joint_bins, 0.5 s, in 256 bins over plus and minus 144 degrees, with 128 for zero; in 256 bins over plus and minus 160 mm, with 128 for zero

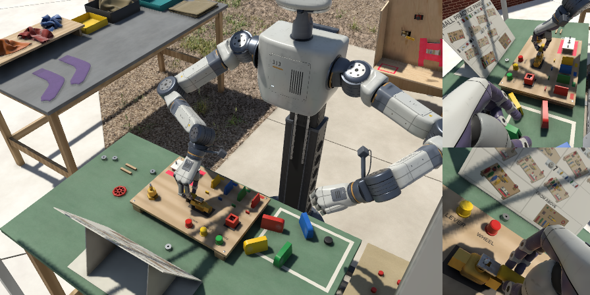R joints 50 42 -69 111 25 -74 68, 552 -147 937, 4 3 -100, 100 -2 4, 13, tips 15 31 125, 23 59 126, 6 60 125, -10 43 56, -22 42 51. L joints 62 73 -59 95 124 -74 -24, 469 301 1100, -38 -32 -87, -65 76 0, 14, tips 15 -26 125, 15 -67 126, 7 -43 74, -10 -40 66, -21 -39 59. Torso joints 789. Base. Camera 1294 532 2013, -61 -44 -65, -57 82 -3

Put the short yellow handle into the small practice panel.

129 126 127 128 126 124 128 1 128 128 128 128 128 128 128 128 128 128 128 128 128 128 128 128 128 128 128 128 128 128 36 128 128 128 128 128 128 128 128 128 128 128 128 128 128 128 128 128 128 128
